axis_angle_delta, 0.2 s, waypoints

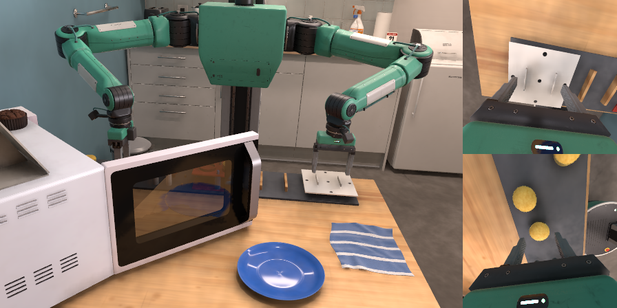R 547 -336 67, -1 0 -100, -100 -1 1, 62. L 520 326 77, 1 -1 -100, 1 -100 1, 94. Base. Camera 1708 94 634, -91 -6 -41, -9 100 4

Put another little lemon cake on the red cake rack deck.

right position: 0.0 -0.5 -0.1; rotation: -0.99 -0.14 0.01 0.2
left position: 0.0 0.0 0.0
base: 0.0 0.0 0.0
